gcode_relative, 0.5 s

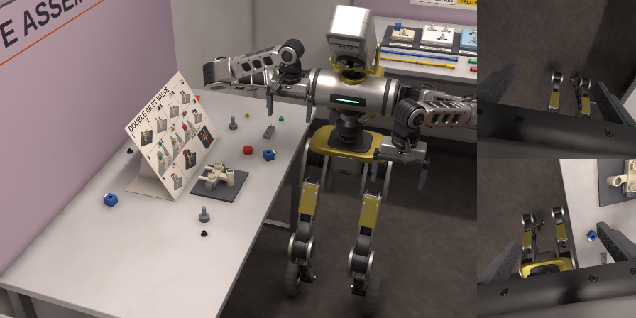R 309 -146 314, 0 0 -100, 0 -100 0, 110. L 492 206 280, 0 0 -100, 0 -100 0, 110. Base. Camera 1719 225 1190, -76 -29 -58, -34 94 -2

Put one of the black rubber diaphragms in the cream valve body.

M100 (base) -20.1 0.0 -0.1
